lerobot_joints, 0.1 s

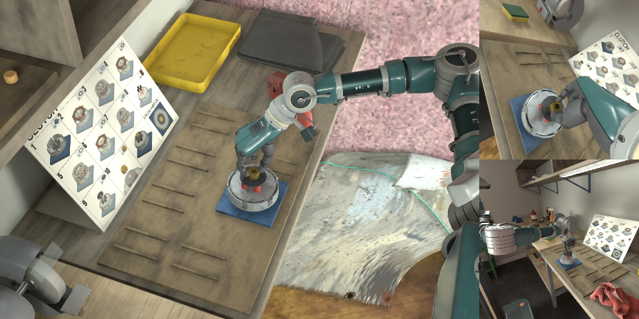R joints 110 78 -119 101 -73 45 156, 519 -320 117, 0 1 -100, 78 63 1, 10, tips 15 29 124, 16 63 124, 7 45 63, -10 43 56, -22 41 51. Torso joints 709. Base. Camera 246 503 1084, 24 -64 -73, -94 -35 0
{"j1.pos": 110.2, "j2.pos": 77.9, "j3.pos": -119.5, "j4.pos": 101.2, "j5.pos": -73.2, "j6.pos": 44.6, "j7.pos": 155.9, "grip.pos": 10, "thumb_x.pos": 14.9, "thumb_y.pos": 29.2, "thumb_z.pos": 123.8, "index_x.pos": 16.0, "index_y.pos": 63.1, "index_z.pos": 124.4, "middle_x.pos": 6.6, "middle_y.pos": 44.8, "middle_z.pos": 62.5, "ring_x.pos": -9.8, "ring_y.pos": 42.7, "ring_z.pos": 56.0, "little_x.pos": -21.8, "little_y.pos": 41.5, "little_z.pos": 51.4, "t1.pos": 709.0, "forward.pos": 0.0, "left.pos": 0.0, "turn_left.pos": 0.0}

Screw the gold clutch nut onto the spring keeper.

{"j1.pos": 109.8, "j2.pos": 77.8, "j3.pos": -119.1, "j4.pos": 100.4, "j5.pos": -71.5, "j6.pos": 45.2, "j7.pos": 153.1, "grip.pos": 0, "thumb_x.pos": 15.9, "thumb_y.pos": 40.6, "thumb_z.pos": 120.7, "index_x.pos": 17.0, "index_y.pos": 52.1, "index_z.pos": 121.4, "middle_x.pos": 6.6, "middle_y.pos": 44.3, "middle_z.pos": 63.2, "ring_x.pos": -9.9, "ring_y.pos": 42.2, "ring_z.pos": 56.3, "little_x.pos": -21.5, "little_y.pos": 41.5, "little_z.pos": 51.4, "t1.pos": 709.0, "forward.pos": 0.0, "left.pos": 0.1, "turn_left.pos": 0.0}
